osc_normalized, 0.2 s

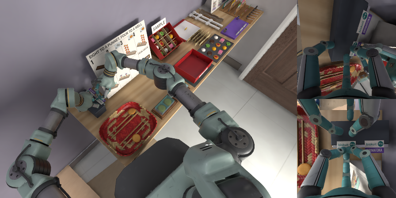R 642 -42 74, -10 52 -85, 93 -26 -27, 0, tips 0 -7 145, 5 2 145, -7 4 146. L 630 18 84, 23 -39 -89, 79 -45 40, 36, tips 0 19 147, 37 -22 147, -14 -8 147. Base. Camera 109 100 873, 38 -37 -85, -63 -77 5

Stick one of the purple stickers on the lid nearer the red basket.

[0.000, 0.000, 0.000, 0.000, 0.000, 0.000, 0.79, 0.000, 0.000, 0.000, 0.000, 0.000, 0.000, 0.000, 0.000, 0.000, 0.000, 0.000, 0.000, 0.000, 0.000, 0.000, 0.59, 0.000, -0.023, 0.000, 0.000, 0.000, 0.000, 0.017, 0.010, 0.001, 0.000, 0.000, 0.000]
